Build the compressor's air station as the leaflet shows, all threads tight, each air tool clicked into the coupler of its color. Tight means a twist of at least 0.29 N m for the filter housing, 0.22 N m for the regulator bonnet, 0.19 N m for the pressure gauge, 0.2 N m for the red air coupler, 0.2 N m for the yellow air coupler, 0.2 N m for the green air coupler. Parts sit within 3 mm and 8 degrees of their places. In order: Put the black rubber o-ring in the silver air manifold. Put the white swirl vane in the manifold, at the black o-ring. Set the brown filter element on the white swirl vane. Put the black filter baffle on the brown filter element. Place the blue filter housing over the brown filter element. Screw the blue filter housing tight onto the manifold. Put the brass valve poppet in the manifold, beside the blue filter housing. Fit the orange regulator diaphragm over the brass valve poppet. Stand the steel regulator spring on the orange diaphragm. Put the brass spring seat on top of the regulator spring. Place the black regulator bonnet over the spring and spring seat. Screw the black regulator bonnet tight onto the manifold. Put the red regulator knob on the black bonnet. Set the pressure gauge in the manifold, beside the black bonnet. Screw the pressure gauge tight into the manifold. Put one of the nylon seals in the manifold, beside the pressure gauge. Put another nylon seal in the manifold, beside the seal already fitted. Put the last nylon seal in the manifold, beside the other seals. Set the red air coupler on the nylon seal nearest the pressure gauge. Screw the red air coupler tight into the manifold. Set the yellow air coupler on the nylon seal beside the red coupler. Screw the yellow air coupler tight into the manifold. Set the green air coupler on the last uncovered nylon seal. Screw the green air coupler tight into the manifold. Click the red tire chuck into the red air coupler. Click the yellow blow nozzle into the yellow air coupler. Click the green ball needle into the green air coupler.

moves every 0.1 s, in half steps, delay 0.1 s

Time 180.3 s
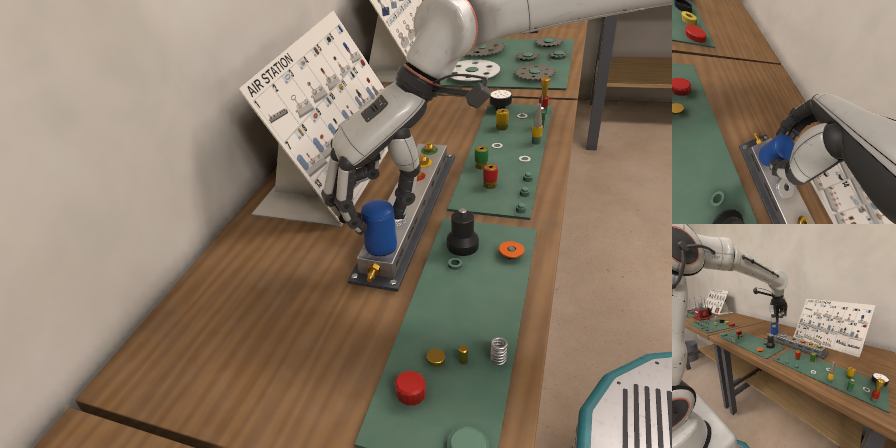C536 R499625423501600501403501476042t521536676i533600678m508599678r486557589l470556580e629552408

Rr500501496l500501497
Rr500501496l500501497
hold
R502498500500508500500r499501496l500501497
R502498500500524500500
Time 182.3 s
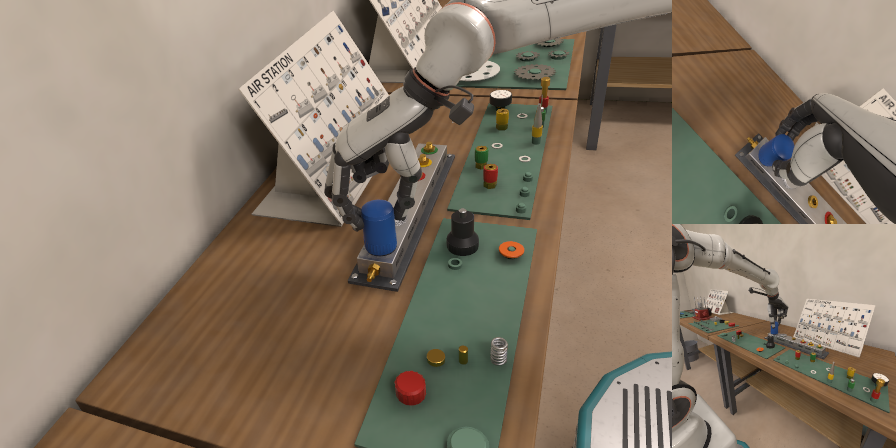C536 R498625423501600500400501509041t515536676i535598678m509598678r486560580l469560572e633550406

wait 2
Rt509514498i498493499m499493498
Rt499500500i500499500m500499500
Rt500499500i500501500m500501500
Rt501499500i500501500m500502500
Rt502498500i500502500m500502500
R502498500t501498500i500503500m500502500
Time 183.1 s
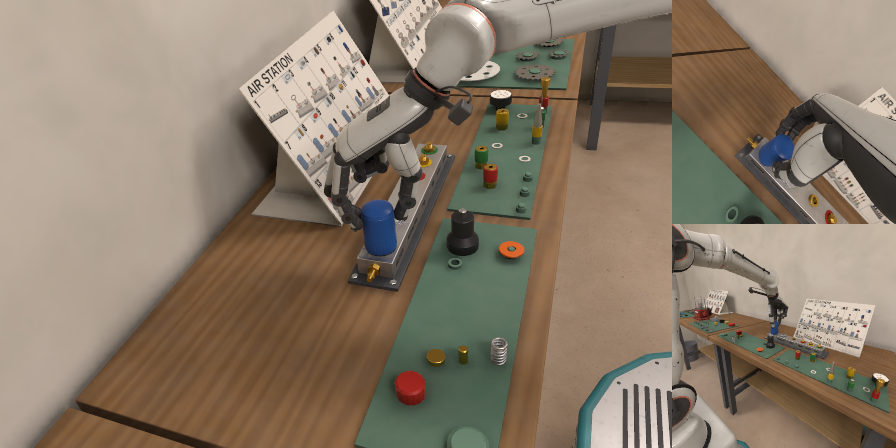C536 R498625423501600500401501511046t515533676i535601678m509600678r486560580l469560572e633550406

Rt503491500i499508500m500508500r500500504l501498504
Rt504493500i499506500m500507499r500498505l500498504
Rt504495500i499502500m500504499r500496506l501497508
Rr500498508l500499505
Rt502500500i499499500m500499500l500500504
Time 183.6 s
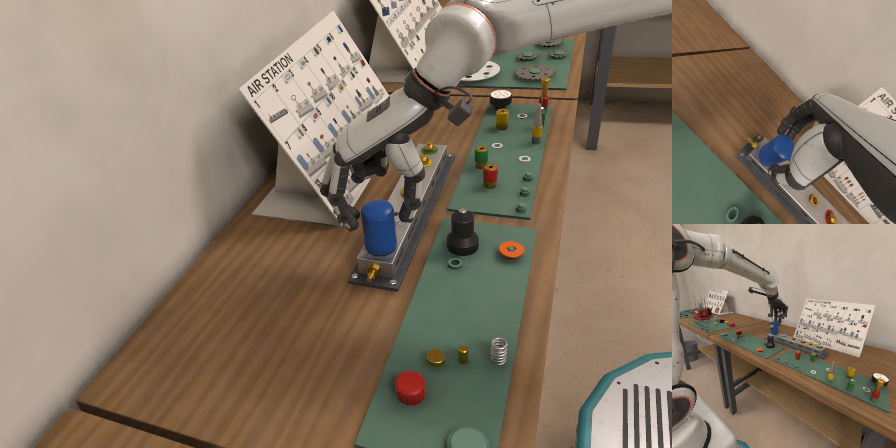C536 R498625423501600500401501511060t520526676i534607678m509608678r486557586l469557579e633550406

Rr500501505l500500502
Rr500500503l501500502
Rr500500503l501500502
R502494500l501500502
R502484500l500499502
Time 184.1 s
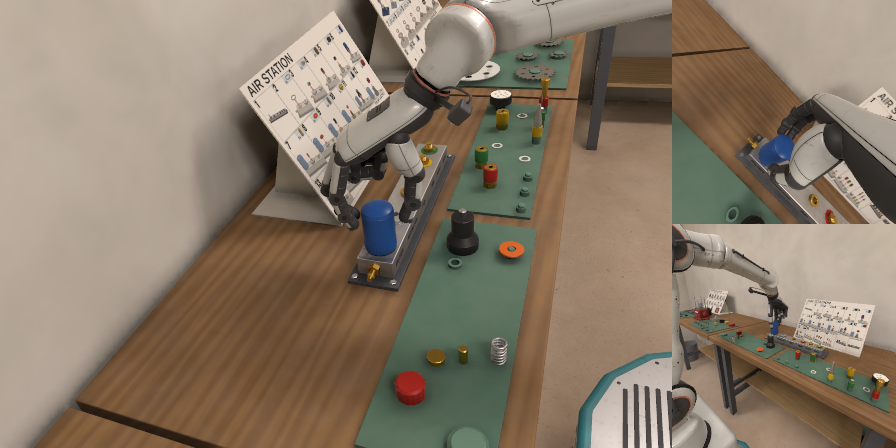C536 R498625423501600500401501511060t521526676i534607678m509607678r486557593l470557583e633550406

R502470500
R502458501
R502456501
R502464501
R502476501
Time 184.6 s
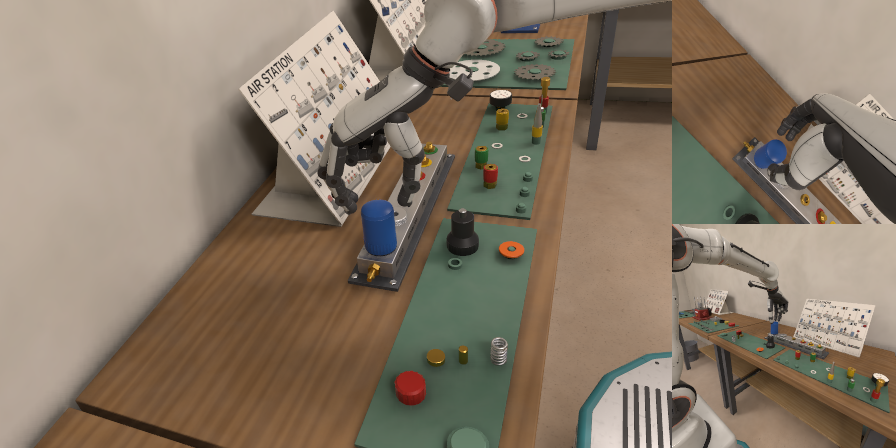C536 R498616423501600500401501511060t521526676i534607678m509607678r486557594l469556584e634550405

hold
R502496500
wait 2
Rt500499501i500502501m500499500
Rt500491502i498513502m499487495
Rt500478502i494524502m498465471
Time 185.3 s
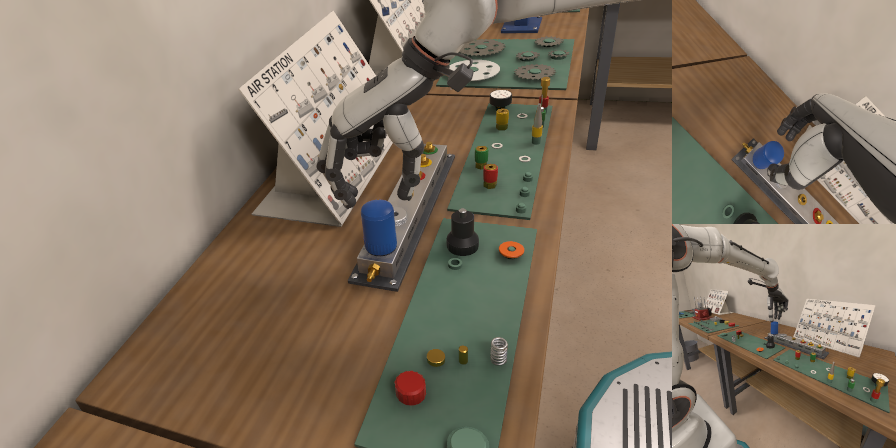C536 R498614423501600500401501511061t521525677i534608679m509606677r486557594l469556584e634550405

Rt500467499i490533498m499458442
Rt501473498i492527496m501472443
Rt500481497i494516496m502492467
Rm501498488
Rt500496499m500500493
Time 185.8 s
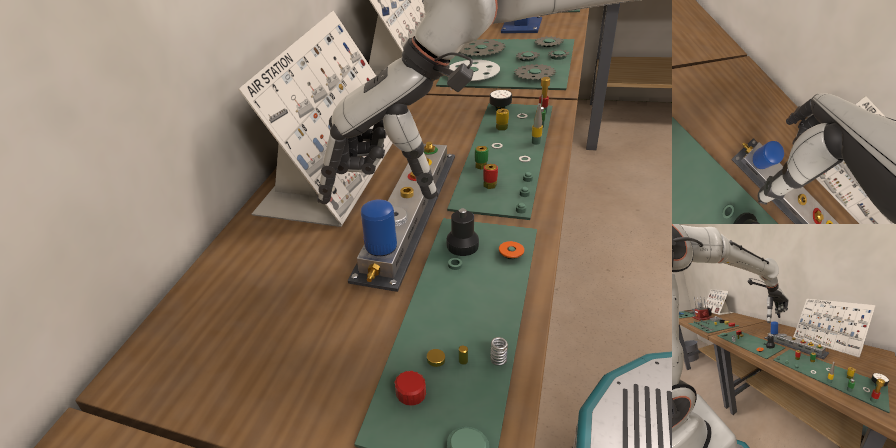C536 R498614423501600500401501511097t521487676i522648676m509561612r486557594l469556584e634550405

Rm500501494
R503494497500502500500t500509502i500495502
R506486492500504500500t500512501i500489502
R512482481500508502500t500511501i500489502
R517488467500514502500t500510500i500491500
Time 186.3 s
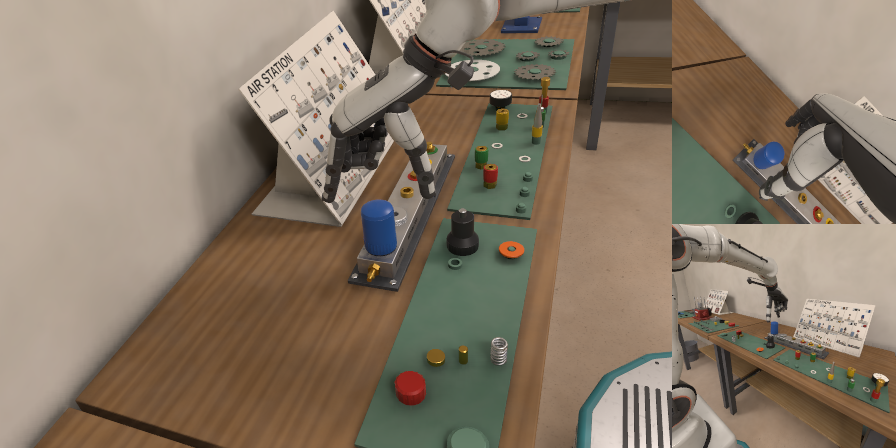C536 R499613422501600500401501513083t521495677i522637680m509562605r486557594l469556584e634550405

R525494449500522500500t500511500i500497498
R531498433500528498500t500511500
R536496421500532500500t500510500i500495499
R538496419500534500500t500510500i500490500
R539496414501536498500t500510500i500489500
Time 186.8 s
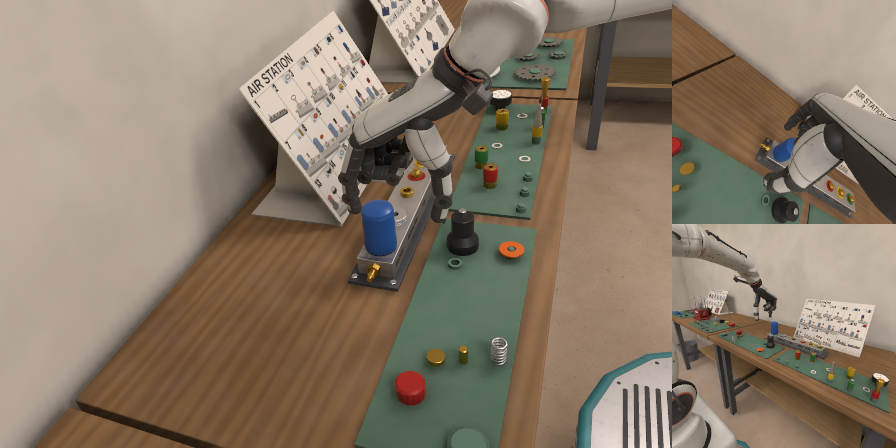C536 R506612405500600499407500537063t521511677i522628678m509562605r486557594l469556584e643549402

R539498414501536498500t500509498i499490499
R537498417500534498500t500508494i499489496
R537498417500534498500t500509487i500488488
R535502424499532496500t501508484i502487481
R535510426499532496500t500503492i502490484
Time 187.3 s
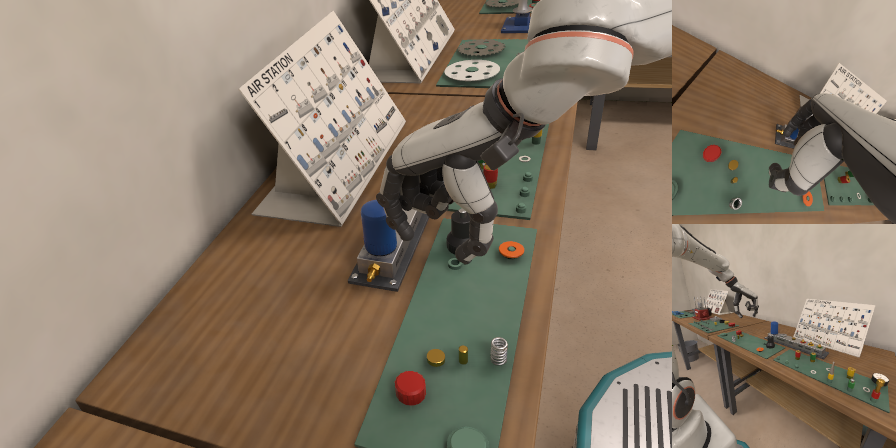C536 R516611383499600499425499566036t522527667i521606669m509562605r486557594l469556584e645549400

R530530439499526496500t501505491i502490491
R522554454499518496500t502509494i502490498
R512572474499510496500t502512494i501494499
R506576490i500496500
R504576501
